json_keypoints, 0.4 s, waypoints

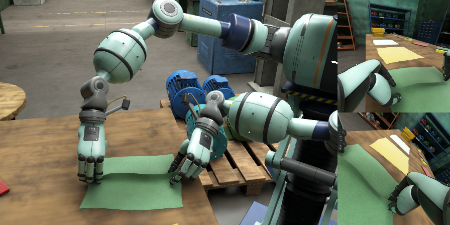R 665 -410 16, 9 -7 -99, 75 67 2, 0, tips 15 37 125, 22 51 126, 3 48 125, -12 47 122. L 545 -260 14, 44 -42 -79, -76 -64 -9, 9, tips 18 -31 124, 15 -66 125, 7 -44 73, -10 -40 66. Camera 1062 81 521, -73 -50 -47, -57 82 0
{"right": {"points": [654.2, -401.1, 135.1, 657.9, -416.7, 15.8, 672.8, -403.4, 16.2], "thumb": [15.4, 37.4, 124.6], "index": [22.3, 51.1, 125.9], "middle": [3.4, 47.6, 125.3], "ring": [-12.4, 47.5, 122.0]}, "left": {"points": [491.9, -209.2, 108.8, 534.2, -269.0, 12.6, 556.3, -250.5, 15.2], "thumb": [17.5, -30.9, 123.6], "index": [15.2, -66.2, 125.3], "middle": [6.7, -43.5, 72.6], "ring": [-9.8, -39.8, 66.1]}}

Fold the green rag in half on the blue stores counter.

{"right": {"points": [654.2, -402.0, 130.7, 657.3, -417.5, 11.3, 672.2, -404.2, 11.6], "thumb": [15.8, 50.3, 120.5], "index": [20.5, 41.7, 122.4], "middle": [4.0, 44.5, 123.8], "ring": [-12.4, 48.3, 122.0]}, "left": {"points": [496.4, -207.4, 105.8, 531.0, -273.1, 9.5, 561.5, -247.7, 11.3], "thumb": [11.6, -20.2, 125.0], "index": [15.2, -66.1, 125.2], "middle": [6.6, -43.6, 73.9], "ring": [-9.9, -39.9, 65.7]}}
